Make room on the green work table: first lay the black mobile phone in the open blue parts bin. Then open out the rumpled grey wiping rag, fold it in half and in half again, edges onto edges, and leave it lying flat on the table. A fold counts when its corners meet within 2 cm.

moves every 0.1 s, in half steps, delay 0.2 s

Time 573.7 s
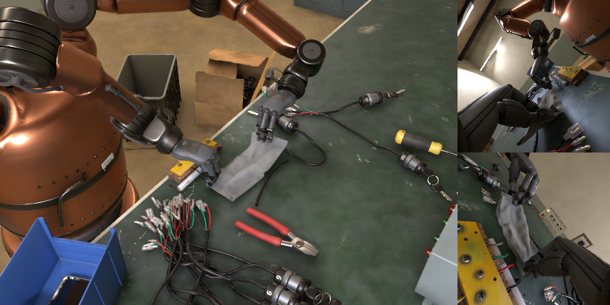C544 R482683426524597492592474471000t511535605i515543606m503538605r490538602e422585398 L511676449471587459551550570000t511467605i515456606m504458606r490462602e481622522

Rt502493499i502509501m499513501r499513500
Rt501488500i501512501m500513501r499514500
Rt502488499i501513500r500510500
Ri501512499m501507500r501506500
Rt500497500i500504499
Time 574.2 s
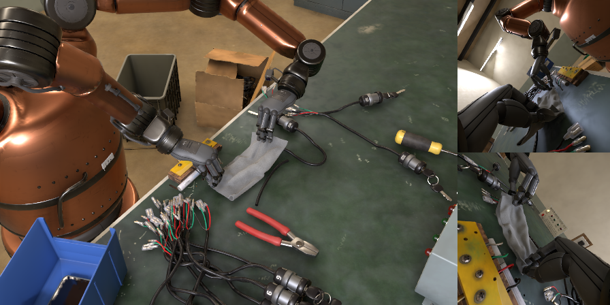C544 R482683426524597492592474471011t512526605i517551607m503550606r489552602e422584398 L511676449471587459551550570000t511467605i515456606m504458606r490462602e481622522

hold
hold
Rt500501500
hold
hold
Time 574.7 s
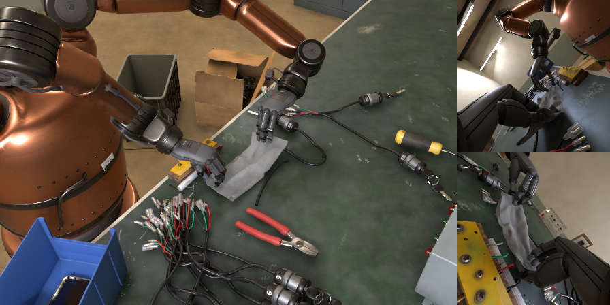C544 R482683426524597492592474471018t513524605i517555606m503554605r490555602e422584398 L511676449471587459551550570000t511467605i515456606m504458606r490462602e481622522

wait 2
R500492498501502504500
R501480496507502516500
R503472495508504527500e481458502
R508470492510506529500e484458509
R510476494509506523500
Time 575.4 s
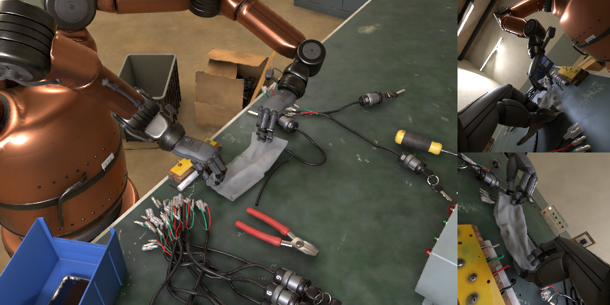C544 R482680426514599495594485469018t513524605i517555606m503554605r490555602e419579398 L511676449471587459551550570000t511467605i515456606m504458606r490462602e481622522

hold
hold
hold
hold
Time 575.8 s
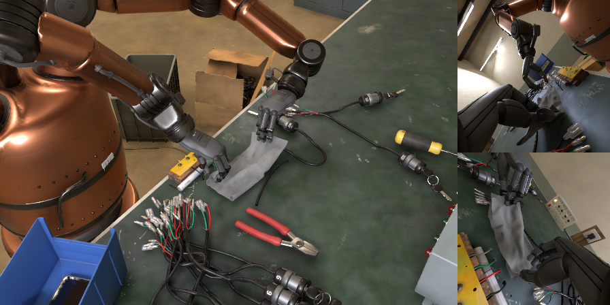C544 R483677425504600499594496466018t513524605i517555606m503554605r490555602e418575400 L511676449471587459551550570000t511467605i515456606m504458606r490462602e481622522

R504502491504510509500t500506500i500494500m500495500r500495500
R506508483509518516500
R506514485509520516500t500506500i500493500m500495500r500495500
R503520488505520513500t500503499i500497499m500499499r500496500
R500524492504518509500t501508497i500494498m500497499
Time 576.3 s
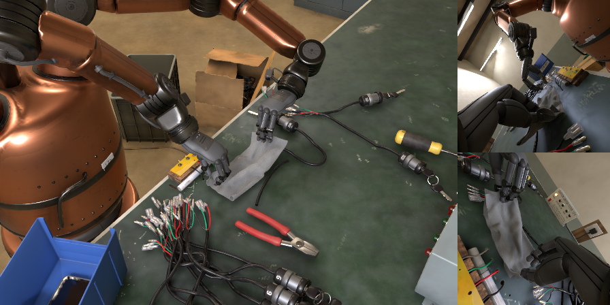C544 R484678423496600502591504458009t513528605i517550606m503550605r490551602e419576401 L511676449471587459551550570000t511467605i515456606m504458606r490462602e481622522

R499526496503512505500t500504499i500497499m500499500
R499518498500506502500t500508497i500495498m500497499
Rt501511496i500493498m500496499
Rt501512495i500493497m500496498r500495500
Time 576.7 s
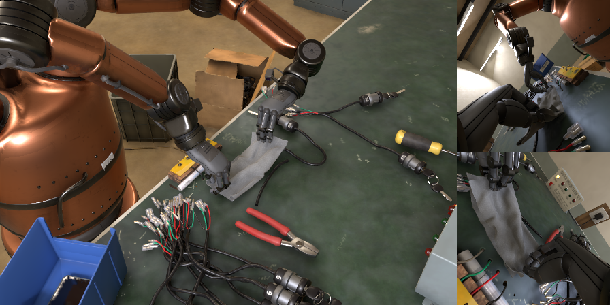C544 R484684422491599506585511449000t513534603i517545604m503548605r490548602e421580402 L511676449471587459551550570000t511467605i515456606m504458606r490462602e481622522

hold
Rt500494503i500503501m500502502r500501500
Rt500493503
R500500500
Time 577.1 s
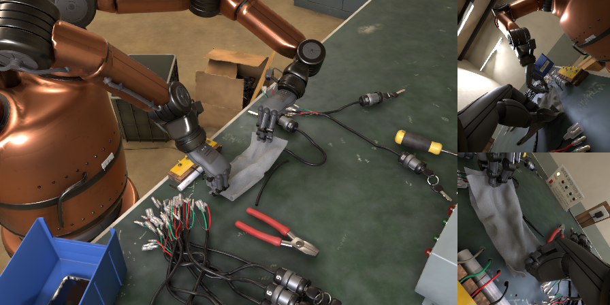C544 R484684422491599505585511448000t512538602i518544604m503545603r490544602e421580402 L511676449471587459551550570000t511467605i515456606m504458606r490462602e481622522

R500502500m500501500
hold
R498502500
hold
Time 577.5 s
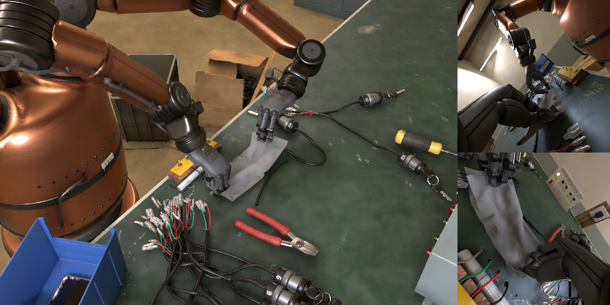C544 R484684422491599505585511448002t512532605i518547605m503547605r490548602e422580402 L511676449471587459551550570000t511467605i515456606m504458606r490462602e481622522

hold
Rt500495500i500505500m500504500r500504500
Rt500489500i500513500m500510500r500508499
Ri500515500m500510500
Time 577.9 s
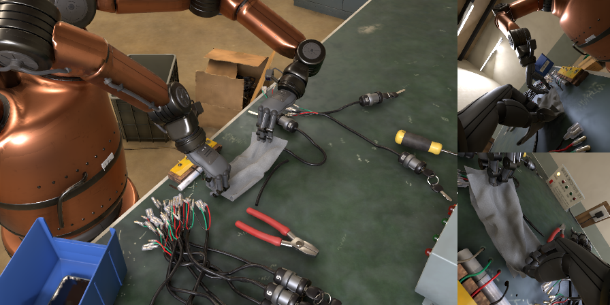C544 R484684421491599505585510448004t512531605i518547605m503548605r490548602e422580402 L511676449471587459551550570000t511467605i515456606m504458606r490462602e481622522

Ri499514500r500507500
R500502500i499510500
hold
Ri500504500
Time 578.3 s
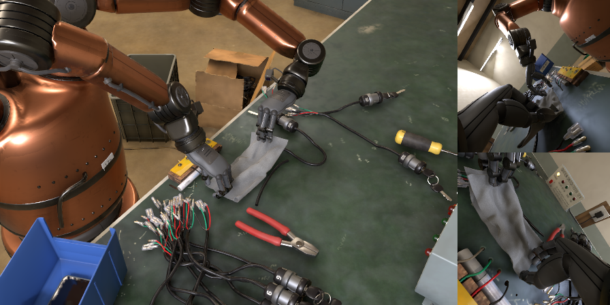C544 R484684422491599505585510448025t512521605i517560604m503558605r489557602e422580402 L511676449471587459551550570000t511467605i515456606m504458606r490462602e481622522

R500502500
Ri501501501
Rt501505499i501502501m500499500r500498500
Rt501510498i501498501m500498500
Rt501516496i500495500m500496499
Rt501514496i500494499r500499500
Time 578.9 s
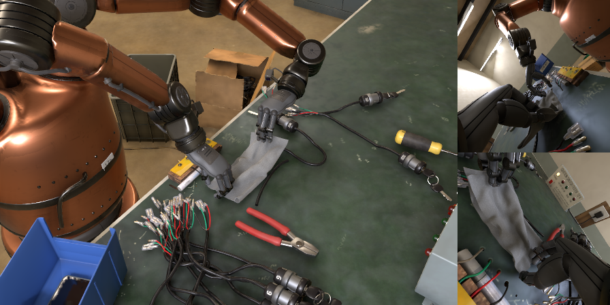C544 R484684421491599505585510448022t513524604i517561605m503557605r490557602e422580402 L511676449471587459551550570000t511467605i515456606m504458606r490462602e481622522

Rt500507498i500496499m500497499r500498500
Rt500499501i500499500r500497500
Rt499495502i500502501m500499500
Rt499485503m500504501r500503500
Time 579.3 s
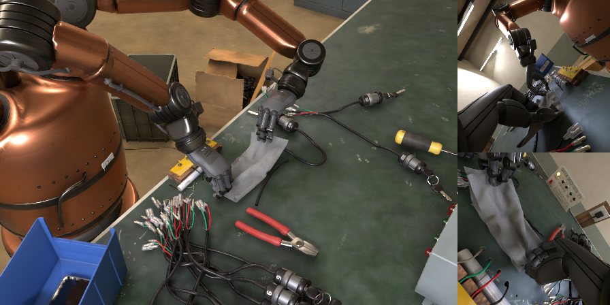C544 R484684421491599505585510448006t513536601i517556604m503553604r490555602e422581402 L511676449471587459551550570000t511467605i515456606m504458606r490462602e481622522

Ri500502501r500505500 L499496498504500499500
Ri500502502 L489482485514500493500
Ri500503502r500502500 L482470473522500485500
R498500500 L477466468525500479500
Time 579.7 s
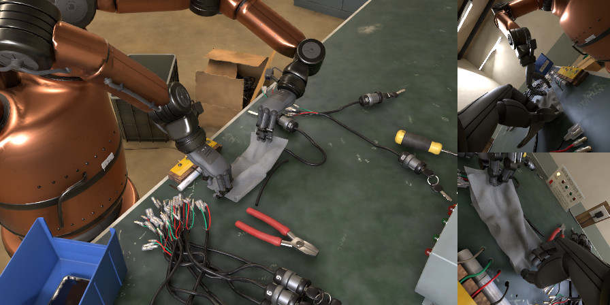C544 R484684422491599505585510448021t512523604i517556605m503557605r489558602e422580402 L510675448473589463552546572000t511467605i515456606m504458606r490462602e481619523

Ri501504501 L477474468527500480500
L477480468527500480500
Ri501504500 L479486468527502480500
L479490468529504480500
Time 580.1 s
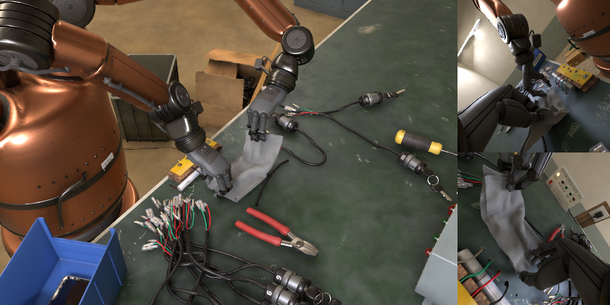C544 R484684421491599505585510448023t512521604i518556606m503557605r489558602e421580402 L505670442487598482557522579000t511467605i515456606m504458606r490462602e481603521

Ri500504500 L479494468529504480500
L478498470525502479500
L483500477521502482500
L491500488512502491500
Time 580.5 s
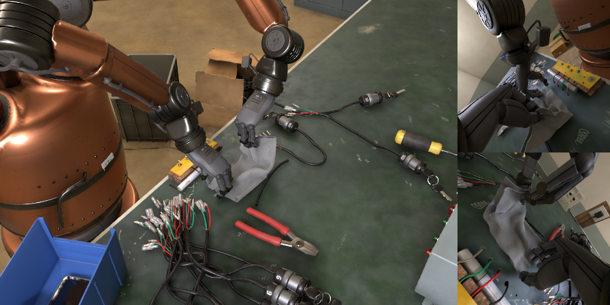C544 R484684421491599505585510448024t512521604i518558605m503557605r489558602e422580402 L501669435502600503560497580000t511467605i515456606m504458606r490462602e481590511

L497500495505500497500
hold
hold
R500502500 L500498500
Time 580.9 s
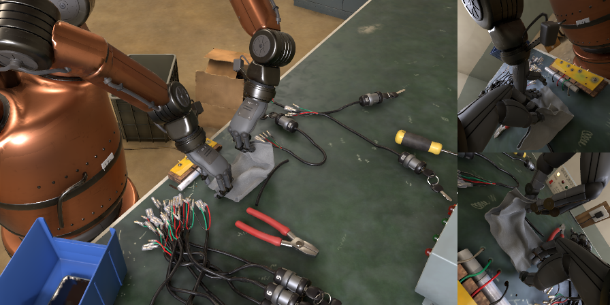C544 R484684422491599505585510448024t512521604i518558605m503557605r489558602e422580402 L500669434506599509560489579000t511467605i515456606m504458606r490462602e481587507

hold
Ri500502501
hold
L495496495500502498500
L487488485505506497500
Ri500502500 L483486477508510494500
